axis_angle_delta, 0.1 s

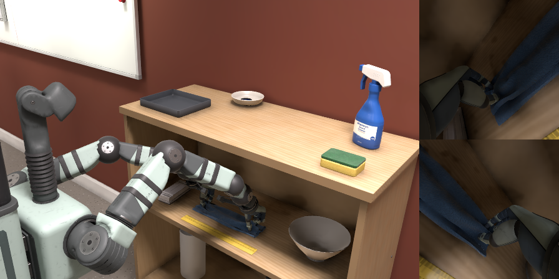R 623 -290 518, -1 1 -100, 100 0 -1, 6, tips 13 26 105, 13 53 105, 5 36 61, -8 33 55. L 629 -72 514, -2 1 -100, -100 1 2, 5, tips 12 -27 104, 13 -52 105, 6 -37 61, -8 -34 54. Camera -395 -964 1361, 70 60 -39, 65 -76 1

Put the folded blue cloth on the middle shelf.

right position: 0.0 0.0 0.0; gripper: 0.8; thumb: 0.0 -0.1 0.0; index: 0.0 0.1 0.0; middle: 0.0 0.0 0.0; ring: 0.0 0.0 0.1
left position: 0.0 0.0 -0.1; gripper: 1.0; thumb: 0.0 0.3 0.0; index: -0.1 -0.5 0.1; middle: 0.0 0.0 0.1; ring: 0.0 0.1 0.1
